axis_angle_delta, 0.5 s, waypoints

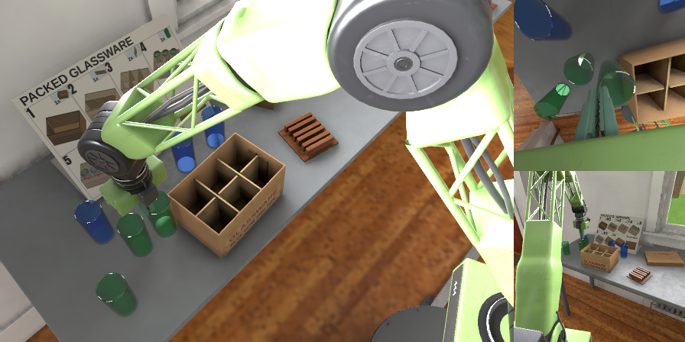R 843 90 157, 1 0 -100, -30 -96 0, 5. Base. Camera 491 384 907, 20 -52 -83, -93 -38 1

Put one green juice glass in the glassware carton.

position: -0.2 -0.5 7.2; rotation: -0.66 0.64 0.39 0.1; gripper: 0.0
base: 0.0 0.0 0.0
